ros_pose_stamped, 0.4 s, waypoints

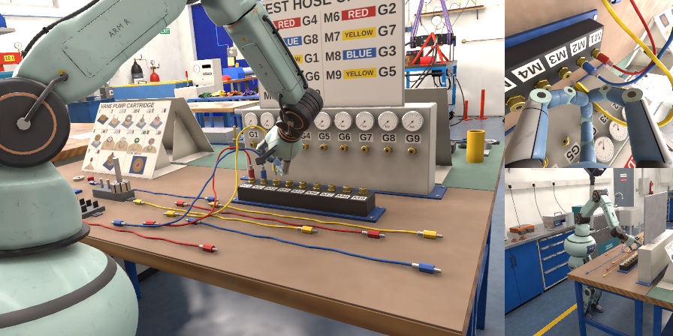R 594 -39 917, 50 61 -62, 39 47 79, 3, tips 0 -10 129, 10 1 134, -9 1 134. Base. Camera -315 -592 1179, 80 55 -25, 55 -83 -9
pose: {position: {x: 0.5944, y: -0.0391, z: 0.9170}, orientation: {x: 0.305, y: 0.846, z: 0.412, w: 0.148}}
gripper: {position: 0.0028}
thumb: {thumb_x: 0.0000, thumb_y: -0.0096, thumb_z: 0.1293}
index: {index_x: 0.0095, index_y: 0.0012, index_z: 0.1338}
middle: {middle_x: -0.0090, middle_y: 0.0008, middle_z: 0.1340}
base: {forward: 0.0000, left: 0.0000, turn_left: 0.000}

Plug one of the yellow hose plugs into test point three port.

pose: {position: {x: 0.5929, y: -0.0397, z: 0.9139}, orientation: {x: 0.302, y: 0.842, z: 0.419, w: 0.154}}
gripper: {position: 0.0000}
thumb: {thumb_x: 0.0000, thumb_y: -0.0075, thumb_z: 0.1282}
index: {index_x: -0.0032, index_y: -0.0022, index_z: 0.1253}
middle: {middle_x: 0.0039, middle_y: -0.0028, middle_z: 0.1248}
